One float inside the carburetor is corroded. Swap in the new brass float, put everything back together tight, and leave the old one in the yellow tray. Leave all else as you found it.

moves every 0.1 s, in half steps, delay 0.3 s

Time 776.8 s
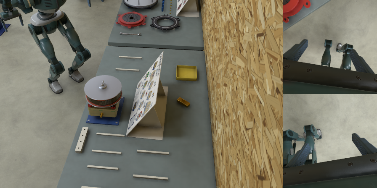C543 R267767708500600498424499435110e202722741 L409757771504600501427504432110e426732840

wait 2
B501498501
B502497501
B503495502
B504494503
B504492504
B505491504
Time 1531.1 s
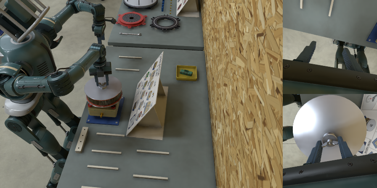C543 R446753535501600502600498507040e418689466 L439748622502600504491504401071e390710680

R500500500
R500500500498498500500
R500502500498488500500
R500502500500476500500
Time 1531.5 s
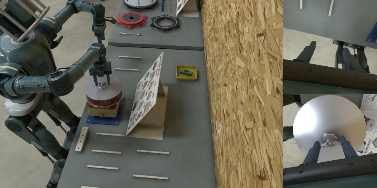C543 R446752535502600502600498506052e418689466 L439748622502600504491504401071e390710680

R500500500500454500500
R500498500500430500500
R500500500500414500500
R500500500500404500500e502510498
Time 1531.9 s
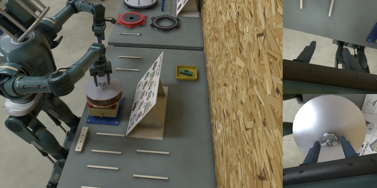C543 R446753535501600501598499520052e418689466 L439748622502600504491504401071e390710680

R500500500500398500500
R500500500500398500500
R500500500500398500500
R500500500500398500500
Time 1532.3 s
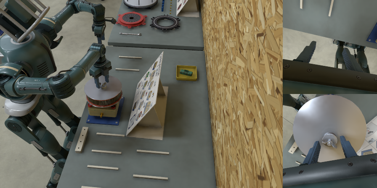C543 R447752535500600502563499577052e419692466 L439748622502600504491504401071e390711680

R500500500500398500500
R500500500500398500500
R500500500500398500500
R500500500500398500500e502506500
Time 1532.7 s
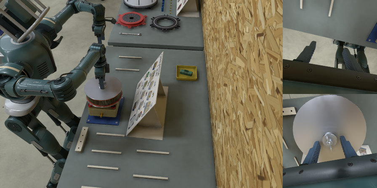C543 R447752536499600501490499599052e420695465 L439748622502600504491504401071e390711680

R500502500500398500500
R500500500500398500500
R500500500500398500500
R500500500500398500500
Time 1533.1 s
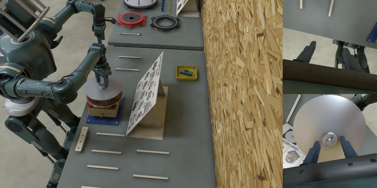C543 R447752537498600500423499563052e420698465 L439748622502600504491504401071e390710680

R500500500500396500500
R500500500500398500500
R500500500500398500500
R500500500500398500500
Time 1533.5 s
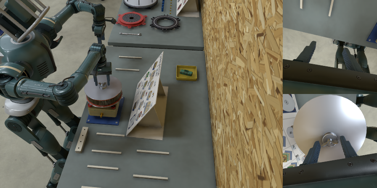C543 R446752537499600499400499490052e421701465 L439748622502600504491504401071e390710680

R500500500500398500500
R500500500500400500500e500502502
R500500500500408500500
R500500500500422500500
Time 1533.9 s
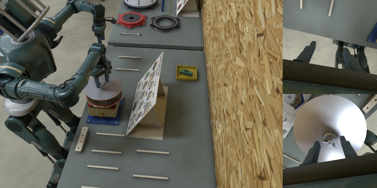C543 R445752536500600498437499423052e422703465 L439748622502600504491504401071e390710680

R500500500500444500500
R500502500500466500500
R500500500500484500500
R500500500
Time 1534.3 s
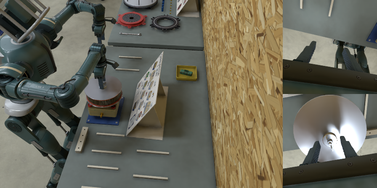C543 R445752536501600499496499400052e422705465 L439748622502600504491504401071e390711680

hold
R500500500500502500460
R500500500500500500460
R500500500500500500460
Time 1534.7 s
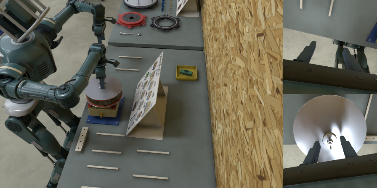C543 R445753536501600499507499400052e422705465 L439748622502600504491504401071e390711680

R500500500500500500460
hold
hold
hold
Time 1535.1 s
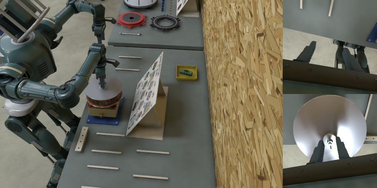C543 R445753536501600499507499400026e422705465 L439748622502600504491504401071e390711680

hold
hold
hold
R500500502500502500500
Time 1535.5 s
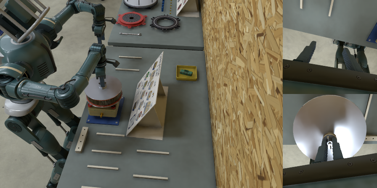C543 R445753536501600499507499400013e422705465 L439748622502600504491504401071e390711680

R500500502500512500500
R500500500500524500500
R500500500500546500500
R500500502500570500500
R500500502500586500500
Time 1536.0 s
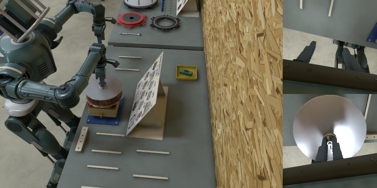C543 R445753536501600499501499400013e422705465 L439748622502600504491504401071e390711680

R500500502500596500500
R500500502500602500500
R500500502500602500500e498484500
R500500502500602500500
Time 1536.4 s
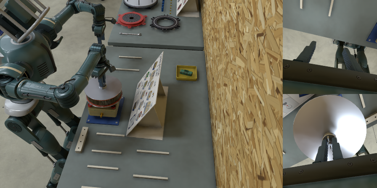C543 R445753536500600499448499415013e422704465 L439748622502600504491504401071e390711680

R500500502500602500500
R500500502500602500500
R500500502500604500500
R500500502500604500500
